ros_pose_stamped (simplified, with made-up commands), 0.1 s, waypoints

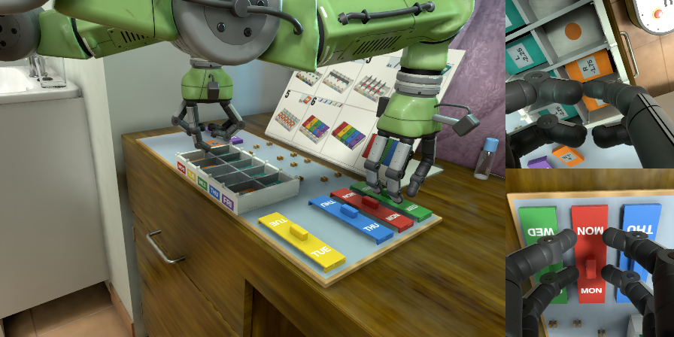R 577 -274 69, 0 0 -100, -100 0 0, 20, tips 18 -18 147, 18 18 147, -18 18 146, -18 -18 146. L 414 30 75, 0 0 -100, -91 42 0, 0, tips 0 1 146, 18 -13 110, -18 -10 109, -18 11 108. Base. Camera 81 -541 309, 57 73 -39, 80 -60 4
right_pose: {position: {x: 0.5771, y: -0.2737, z: 0.0690}, orientation: {x: 0.707, y: -0.707, z: -0.001, w: 0.000}}
right_gripper: {position: 0.0202}
right_thumb: {thumb_x: 0.0184, thumb_y: -0.0177, thumb_z: 0.1465}
right_index: {index_x: 0.0184, index_y: 0.0185, index_z: 0.1469}
right_middle: {middle_x: -0.0184, middle_y: 0.0178, middle_z: 0.1464}
right_ring: {ring_x: -0.0184, ring_y: -0.0181, ring_z: 0.1462}
left_pose: {position: {x: 0.4138, y: 0.0302, z: 0.0747}, orientation: {x: -0.540, y: 0.842, z: 0.001, w: 0.001}}
left_gripper: {position: 0.0000}
left_thumb: {thumb_x: -0.0001, thumb_y: 0.0013, thumb_z: 0.1456}
left_index: {index_x: 0.0184, index_y: -0.0126, index_z: 0.1099}
left_middle: {middle_x: -0.0184, middle_y: -0.0103, middle_z: 0.1085}
left_ring: {ring_x: -0.0184, ring_y: 0.0108, ring_z: 0.1085}
base: {forward: 0.0000, left: 0.0000, turn_left: 0.000}

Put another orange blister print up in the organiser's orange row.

right_pose: {position: {x: 0.5771, y: -0.2737, z: 0.0691}, orientation: {x: 0.704, y: -0.710, z: -0.001, w: 0.000}}
right_gripper: {position: 0.0201}
right_thumb: {thumb_x: 0.0184, thumb_y: -0.0170, thumb_z: 0.1462}
right_index: {index_x: 0.0184, index_y: 0.0186, index_z: 0.1468}
right_middle: {middle_x: -0.0184, middle_y: 0.0181, middle_z: 0.1465}
right_ring: {ring_x: -0.0184, ring_y: -0.0184, ring_z: 0.1463}
left_pose: {position: {x: 0.4150, y: 0.0287, z: 0.0712}, orientation: {x: -0.540, y: 0.842, z: 0.001, w: 0.001}}
left_thumb: {thumb_x: 0.0001, thumb_y: 0.0021, thumb_z: 0.1467}
left_index: {index_x: 0.0184, index_y: -0.0125, index_z: 0.1089}
left_middle: {middle_x: -0.0184, middle_y: -0.0109, middle_z: 0.1079}
left_ring: {ring_x: -0.0184, ring_y: 0.0108, ring_z: 0.1077}
base: {forward: 0.0001, left: 0.0001, turn_left: 0.000}
